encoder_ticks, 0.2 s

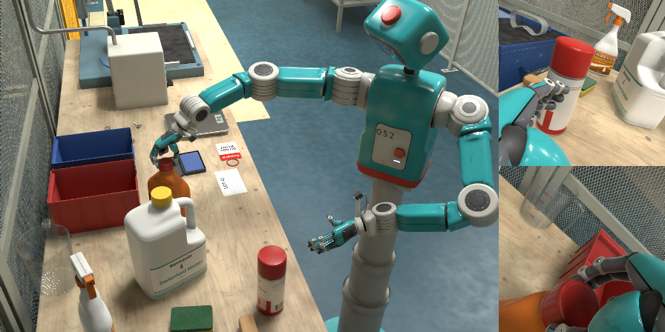R joints 97 72 -107 51 86 -42 37, 388 -490 221, 20 10 -98, 66 -75 6, 32, tips 9 10 82, 15 50 83, 3 52 83, -6 28 37, -14 28 34. L joints 60 30 -101 101 141 28 3, 333 -82 148, 0 -95 -31, -100 -1 1, 63, tips 10 22 72, 14 -84 72, 3 -85 73, -8 -85 70, -19 -80 58. Torso joints 521. Camera 1173 227 988, -69 -41 -60, -51 86 0
3157,2867,834,2631,3028,1574,2469,32,9,10,82,15,50,83,3,52,83,-6,28,37,-14,28,34,2725,2388,898,3196,3648,2364,2079,63,10,22,72,14,-84,72,3,-85,73,-8,-85,70,-19,-80,58,521

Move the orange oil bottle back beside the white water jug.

3152,2865,835,2628,3030,1579,2470,17,10,28,77,14,42,81,4,42,80,-7,28,37,-14,28,34,2724,2388,898,3196,3647,2364,2080,63,10,23,72,14,-85,72,2,-86,72,-8,-85,71,-20,-81,56,521
